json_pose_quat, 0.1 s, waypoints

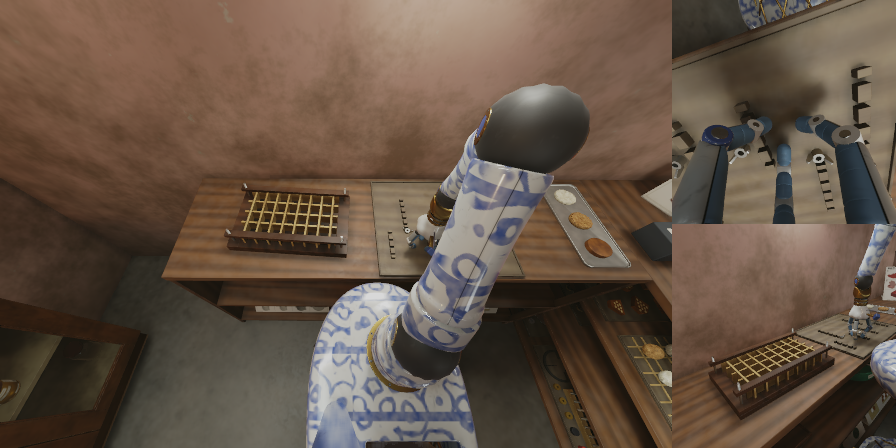R 381 -132 31, 0 0 -100, 73 68 0, 32, tips 0 -24 147, 21 12 147, -21 12 147. Base. Head 0 57. Camera 10 151 728, 54 0 -84, 0 -100 0
{"arm": {"position": [0.381, -0.132, 0.031], "rotation": [0.001, -0.398, -0.917, -0.001], "gripper": 0.032, "thumb": [0.000, -0.024, 0.147], "index": [0.021, 0.012, 0.147], "middle": [-0.021, 0.012, 0.147]}, "base": [0.000, 0.000, 0.000], "head": [0.002, 0.999]}

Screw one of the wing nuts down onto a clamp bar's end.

{"arm": {"position": [0.381, -0.132, 0.041], "gripper": 0.033}, "head": [0.003, 0.999]}
